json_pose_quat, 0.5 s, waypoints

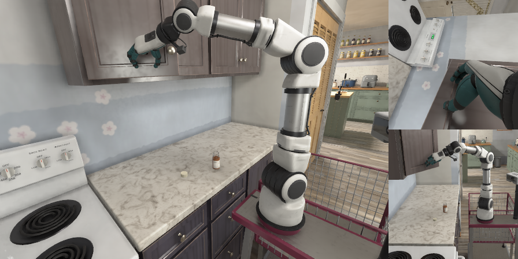R 520 -559 577, -33 -75 -57, 88 -47 10, 58, tips 15 9 124, 24 81 125, 7 84 125, -10 40 66. Camera 891 77 531, -66 -69 -30, -71 70 -4
{"arm": {"position": [0.520, -0.559, 0.577], "rotation": [0.275, 0.773, 0.434, -0.371], "gripper": 0.058, "thumb": [0.015, 0.009, 0.124], "index": [0.024, 0.081, 0.125], "middle": [0.007, 0.084, 0.125], "ring": [-0.010, 0.040, 0.066]}}

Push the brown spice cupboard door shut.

{"arm": {"position": [0.479, -0.633, 0.576], "rotation": [0.340, 0.681, 0.571, -0.308], "gripper": 0.042, "thumb": [0.015, 0.017, 0.124], "index": [0.024, 0.071, 0.125], "middle": [0.006, 0.074, 0.125]}}
